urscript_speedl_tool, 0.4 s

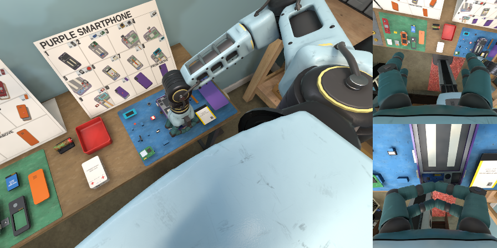R -12 594 268, 6 99 -10, 85 0 53, 0, tips 19 -5 108, 19 6 109, -19 6 109, -19 -6 109. L -428 144 169, 0 100 0, 76 0 65, 112, tips 19 66 131, 19 -66 131, -19 -66 131, -19 66 131. Base. Head -40 64. Camera 1461, 0 90 44, 100 0 0

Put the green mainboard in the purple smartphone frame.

speedl(in_tool([0.002, -0.039, -0.004, 0.02, 0.01, 0.20]), a=5) # right
rq_move(255) # right
set_thumb([0.000, -0.012, 0.004]) # right
set_index([0.000, 0.014, 0.006]) # right
set_middle([0.000, 0.015, 0.006]) # right
set_ring([0.000, -0.015, 0.006]) # right
speedl(in_tool([0.000, 0.000, 0.000, 0.00, 0.00, 0.00]), a=5) # left
rq_move(0) # left
set_thumb([0.000, 0.000, 0.000]) # left
set_index([0.000, 0.000, 0.000]) # left
set_middle([0.000, 0.000, 0.000]) # left
set_ring([0.000, 0.000, 0.000]) # left
set_base([0.000, 0.000, 0.000])
set_head([0.00, 0.00])
